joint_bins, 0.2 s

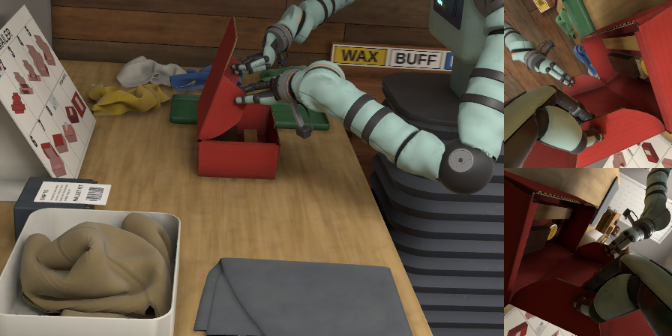R joints 31 65 -54 116 19 -7 -35, 479 -154 161, 92 18 -34, -21 98 -4, 0, tips 14 33 103, 17 45 105, 5 42 104. L joints 17 29 -29 114 -144 41 77, 480 59 165, 92 -20 -33, 22 97 3, 0, tips 15 -34 104, 19 -44 106, 4 -44 104. Torso joints 312. Base. Camera 569 1490 645, -8 -91 -40, -100 5 7

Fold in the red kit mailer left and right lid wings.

118 124 133 127 119 133 122 0 128 127 129 127 127 128 128 128 128 123 128 125 128 130 119 122 0 128 128 128 128 128 128 128 128 128 128 128 128 128
